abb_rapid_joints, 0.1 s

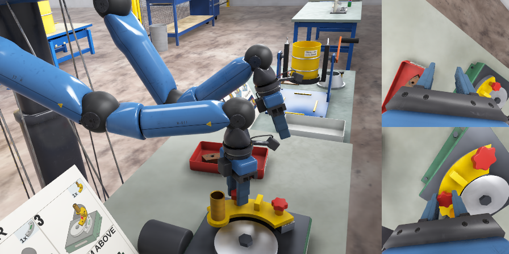R joints -34 51 45 0 -96 148, 595 134 119, 0 0 -100, 92 -40 0, 33. L joints 19 23 105 0 -108 -157, 577 381 188, 32 10 -94, 64 -76 13, 50. Torso joints 736. Base. Camera 981 -409 657, -62 64 -46, 74 67 -7
T_ROB_R: MoveAbsJ [-34.2,50.5,45.1,-0.1,-95.7,147.6], vmax, fine, tool0;
T_ROB_R: g_MoveTo 32.8;
T_ROB_L: MoveAbsJ [18.6,23.0,105.2,0.3,-108.3,-157.2], vmax, fine, tool0;
T_ROB_L: g_MoveTo 49.7;
Set_torso [736.2];
Set_base [0.0,0.0,0.0];

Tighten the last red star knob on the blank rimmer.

T_ROB_R: MoveAbsJ [-34.2,50.5,45.1,0.0,-95.7,149.4], vmax, fine, tool0;
T_ROB_R: g_MoveTo 49.8;
Set_base [0.0,-0.1,0.0];
